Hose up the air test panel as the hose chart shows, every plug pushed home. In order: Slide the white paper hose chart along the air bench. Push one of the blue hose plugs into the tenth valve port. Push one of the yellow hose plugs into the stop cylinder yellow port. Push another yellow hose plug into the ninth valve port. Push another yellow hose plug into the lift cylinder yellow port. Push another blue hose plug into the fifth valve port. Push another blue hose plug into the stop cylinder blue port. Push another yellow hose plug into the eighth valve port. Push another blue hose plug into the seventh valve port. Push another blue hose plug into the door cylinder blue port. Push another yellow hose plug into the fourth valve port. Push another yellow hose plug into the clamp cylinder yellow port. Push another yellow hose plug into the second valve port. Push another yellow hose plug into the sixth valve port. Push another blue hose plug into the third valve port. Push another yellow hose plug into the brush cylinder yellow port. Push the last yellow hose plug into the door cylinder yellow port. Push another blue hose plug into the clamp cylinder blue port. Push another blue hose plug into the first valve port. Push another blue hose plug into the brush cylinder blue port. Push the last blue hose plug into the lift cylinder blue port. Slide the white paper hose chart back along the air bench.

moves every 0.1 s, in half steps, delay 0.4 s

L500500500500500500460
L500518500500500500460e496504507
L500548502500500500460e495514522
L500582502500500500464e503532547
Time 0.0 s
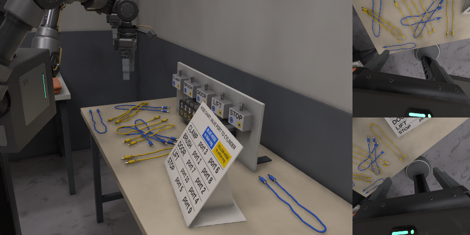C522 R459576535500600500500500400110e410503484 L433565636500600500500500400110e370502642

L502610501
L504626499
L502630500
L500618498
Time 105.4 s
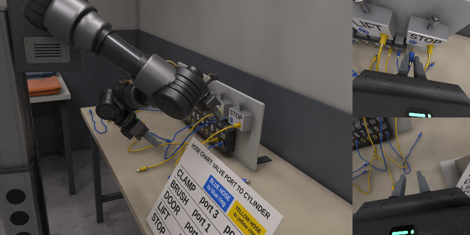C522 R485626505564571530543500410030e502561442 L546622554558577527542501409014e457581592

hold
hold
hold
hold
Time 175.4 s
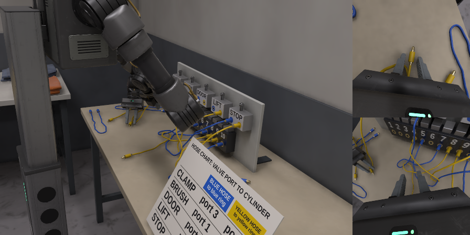C522 R487626588531576556587500451030e507591491 L443670648495584446400500510030e405570670

L494502499
L492500500
hold
hold
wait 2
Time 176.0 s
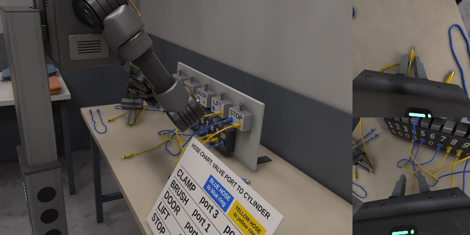C522 R487626588531576556587500451030e507591491 L443671648495584446400500510014e404570670

hold
L500472502
L502440501500496500500
L506406499498486500500
L508388492498476500500
L509396485498466500500
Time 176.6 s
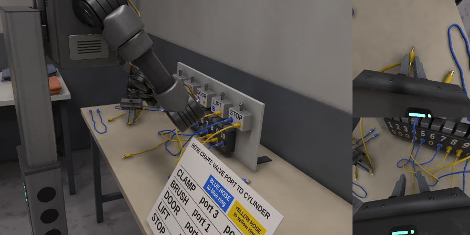C522 R487626588531576556587500451030e507591491 L442670648495584446400500510013e404570671

L509418477498456500500
L509440469498450500500
L507456461498446500500
L504472452498440499500
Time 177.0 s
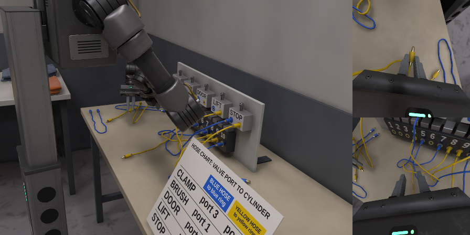C522 R487626588531576556587500451030e507591491 L444649648502584446400500497013e392562678

L505482447500436498500
L515490453500432498500e450504488
L529498466500430498500
L546504487500430500500
